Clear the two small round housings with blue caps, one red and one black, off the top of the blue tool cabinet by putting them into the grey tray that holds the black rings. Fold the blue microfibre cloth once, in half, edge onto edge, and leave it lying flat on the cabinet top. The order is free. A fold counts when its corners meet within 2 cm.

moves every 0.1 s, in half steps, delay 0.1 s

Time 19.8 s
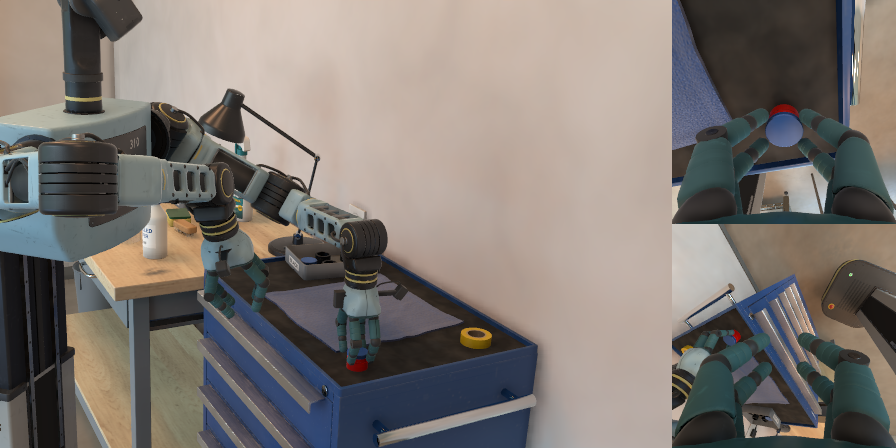C516 R464631573524595519403526496028t519478631i519522631m481522631r481478631e420560494 L515665603500600500528500404028t519522631i519477631m481476631r481523631e471611667

Lt500495500i500505500m500504500r500495500
Lt500499500i500501500m500504500r500495500
Lt500501500m500504500r500495500
Lm500504501r500501500
Lt500495498i500507498m500503499r500496498
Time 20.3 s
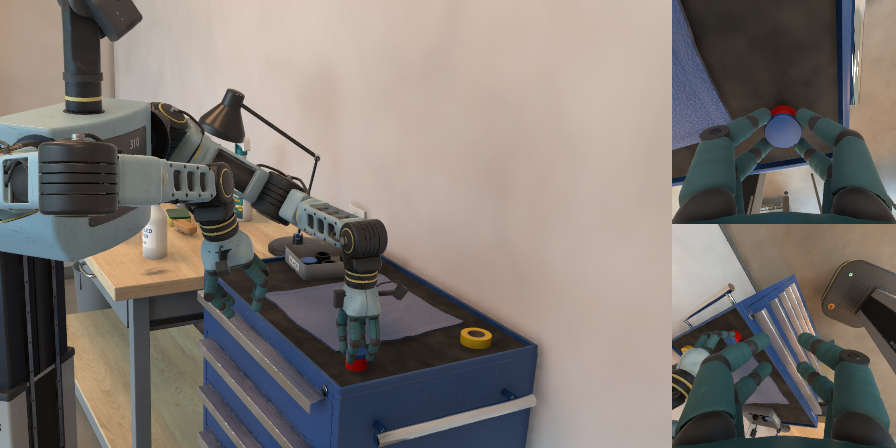C516 R464631573524595519403526496028t519478631i519522631m481522631r481478631e420560494 L515665603500600500528500404026t519520631i519478632m481479631r481519631e472611667

Lt500491497i500512496m500508497r500490496
Li500512496m500509496r500488496
Lm500509497
Lr500491497
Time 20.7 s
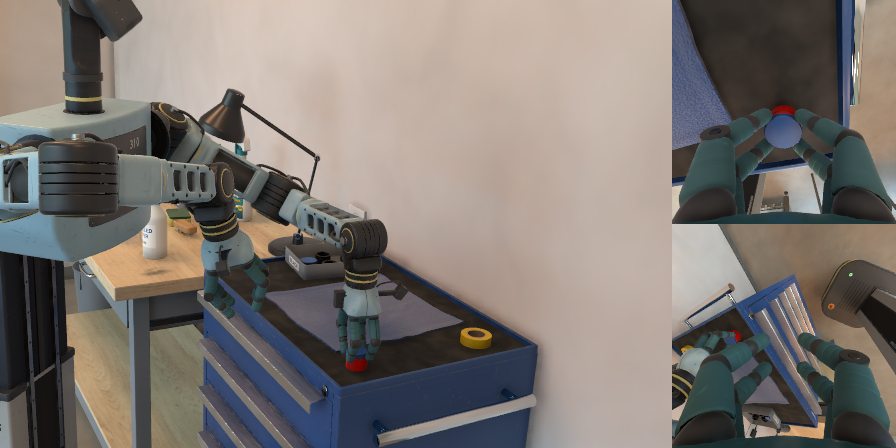C516 R464631573524595519403526496028t519478631i519522631m481522631r481478631e420560494 L515665603500600500528500404022t519518630i519480631m481481631r481517630e472611667

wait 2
L497474500
L499448502
L497414508
L494398521t500493498i500512496m500509497r500490497
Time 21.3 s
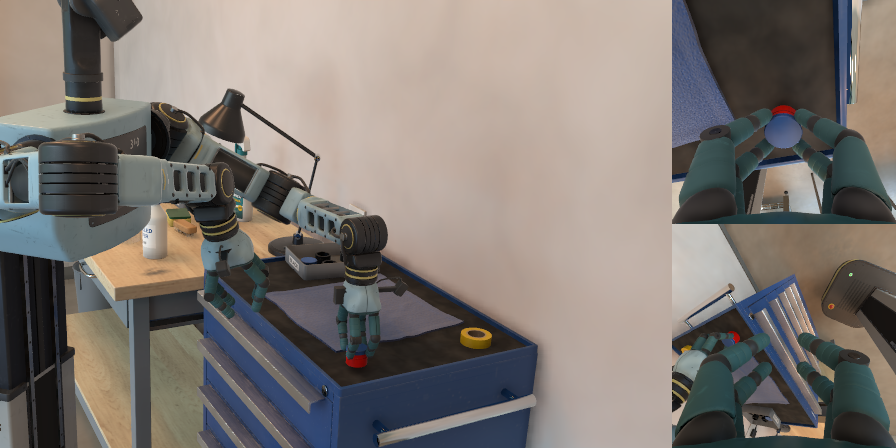C516 R464631573524595519403526496028t519478631i519522631m481522631r481478631e420560494 L515662603500600500528500404022t519518630i519480631m481481630r481517630e472610667

L487406553t500492498i500514496m500511497r500489497
L480428585500498500500t500491498i500515495m500512496r500487496
L473460613t499491497i500516494m500513495r500487495e479480602
L469482628500496503500e466478616
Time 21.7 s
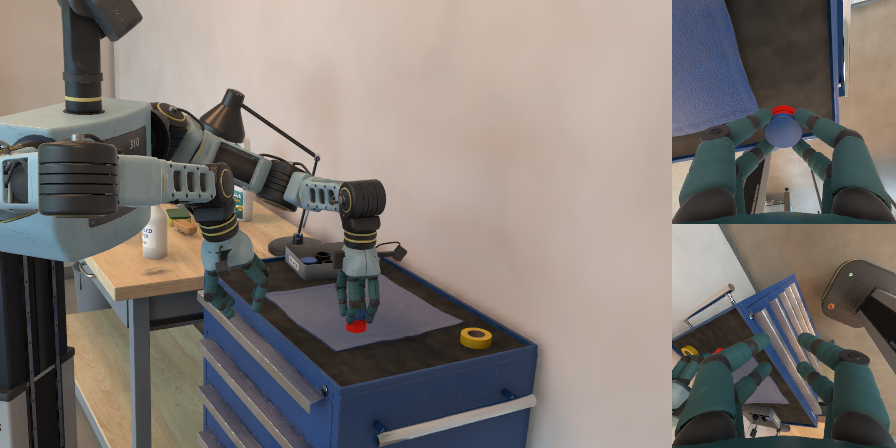C516 R464631573524595519403526496028t519478631i519522631m481522631r481478631e420561494 L513646612501600500529499404021t519518631i519480631m481482630r481517631e472604680

L467496634
L467500634t500491497i500515495m500512496
L467500634500498503500
L467500634502498501500
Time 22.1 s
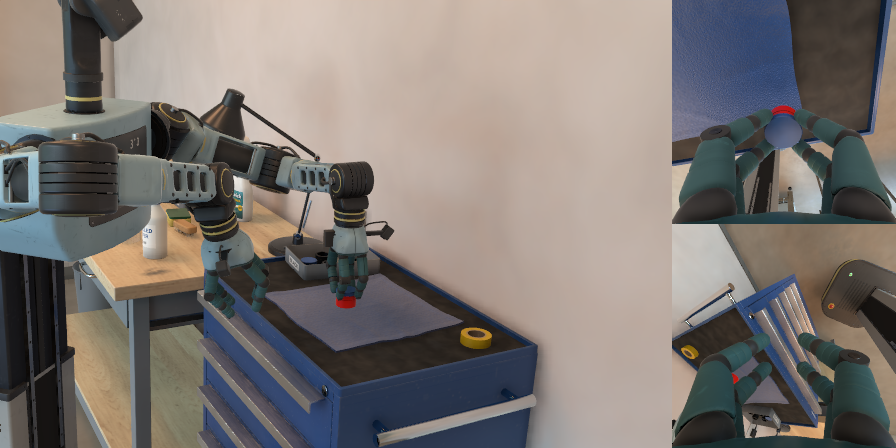C516 R464631573524595519403526496028t519478631i519522631m481522631r481478631e420561494 L508645634501600499530499405021t519518631i519481631m481482630r481516631e463600700

L467500634502496501500
L467500634
L467500634
L468500632502498501500
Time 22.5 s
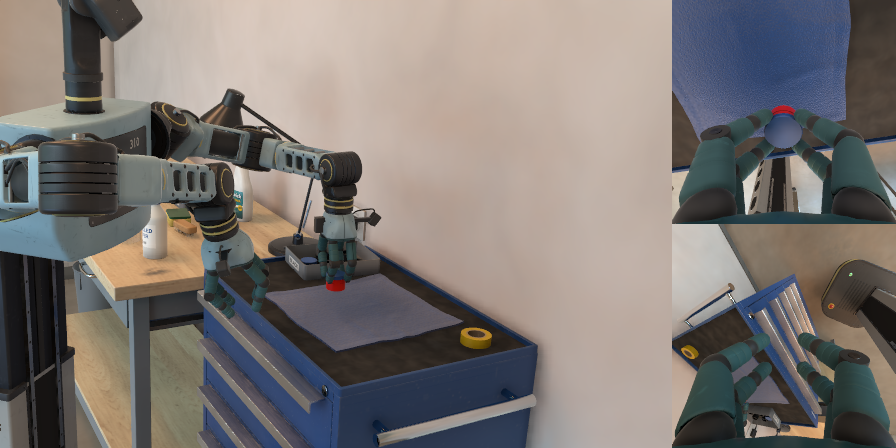C516 R464631573524595519403526496028t519478631i519522631m481522631r481478631e420561494 L503645657501600500532499405021t519518631i519480631m481482630r481516631e449590716

L468500632t499492498i500513496m500510497r500490497
L468498630502498501500t499493498i500512496m500508497r500491497
L468498630502496501500t499494498i500511496r500492497
L468498630
